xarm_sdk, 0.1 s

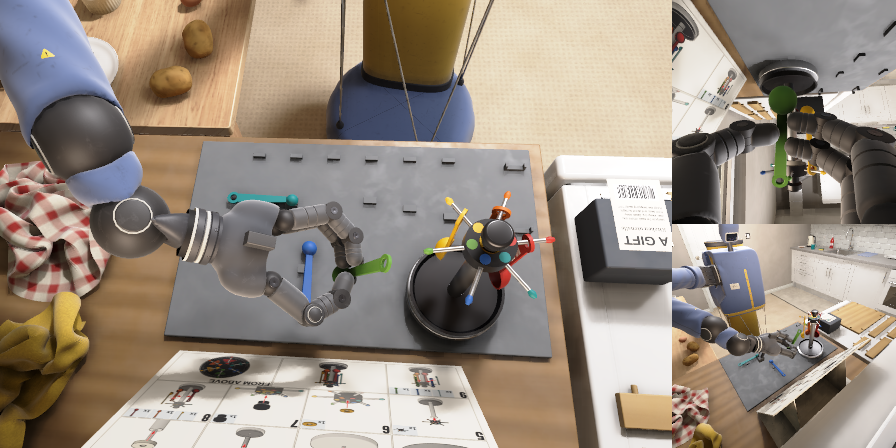R 876 8 999, -12 86 -50, -99 -8 10, 6, tips 0 -16 159, 15 12 160, -15 12 160. Base. Camera 1040 48 1555, -37 -12 -92, -21 98 -5
arm.set_servo_cartesian([876.3, 7.8, 999.5, 168.7, 59.2, -95.2])
arm.set_gripper_position(34)
arm.move_thumb(0.0, -16.5, 158.7)
arm.move_index(15.2, 12.4, 159.9)
arm.move_middle(-15.2, 11.8, 160.0)
base.move(0.0, 0.0, 0.0)

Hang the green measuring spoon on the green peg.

arm.set_servo_cartesian([874.3, 25.2, 999.3, 167.9, 72.4, -90.9])
arm.set_gripper_position(0)
arm.move_thumb(0.0, -11.5, 155.7)
arm.move_index(15.2, 9.3, 158.5)
arm.move_middle(-15.2, 7.1, 157.4)
